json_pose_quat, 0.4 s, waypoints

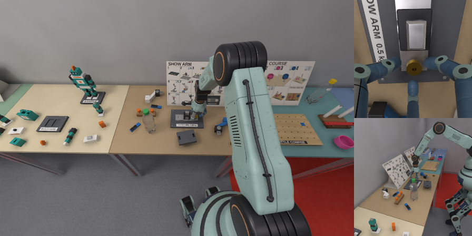R 515 -96 48, 4 1 -100, 64 -77 2, 40, tips 0 -28 147, 24 14 147, -24 14 147. Base. Camera 43 188 780, 55 -18 -82, -30 -95 0
{"arm": {"position": [0.515, -0.096, 0.048], "rotation": [0.001, 0.939, 0.342, 0.018], "gripper": 0.040, "thumb": [0.000, -0.028, 0.147], "index": [0.024, 0.014, 0.147], "middle": [-0.024, 0.014, 0.147]}, "base": [0.000, 0.000, 0.000]}

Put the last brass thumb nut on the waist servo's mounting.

{"arm": {"position": [0.515, -0.097, 0.075]}}
